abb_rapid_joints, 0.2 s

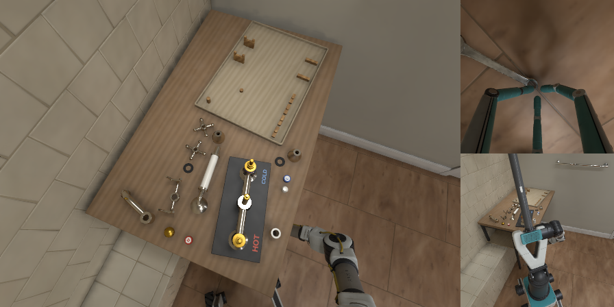R joints 59 32 -85 66 -137 45 -19, 453 -170 35, 1 0 -100, -34 -94 0, 16, tips 0 -14 200, 12 7 200, -12 7 200. Torso joints 20. Base. Camera 503 -22 1443, 34 -11 -93, -30 -95 0
MoveAbsJ [58.9,32.3,-84.7,65.9,-136.6,45.1,-19.1], vmax, fine, tool0;
g_MoveTo 15.6;
Set_thumb [0.0,-14.2,199.5];
Set_index [12.2,7.0,199.8];
Set_middle [-12.2,7.4,199.6];
Set_torso [19.6];
Set_base [0.0,0.0,0.0];

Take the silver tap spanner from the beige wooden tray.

MoveAbsJ [58.9,32.3,-84.8,65.7,-136.5,44.9,-19.3], vmax, fine, tool0;
g_MoveTo 15.3;
Set_thumb [0.0,-14.3,199.5];
Set_index [11.8,6.6,200.0];
Set_middle [-11.6,6.8,199.6];
Set_base [0.0,0.1,0.0];
